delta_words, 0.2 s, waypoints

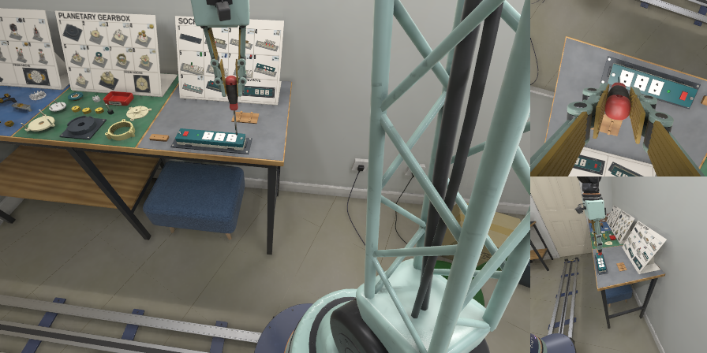R -94 363 631, 0 100 0, -100 0 -3, 31. Base. Camera 591, 0 77 64, 100 0 0

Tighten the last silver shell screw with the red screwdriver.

R left 45 up 5 away 6 ccw 9 close 9 B500500500
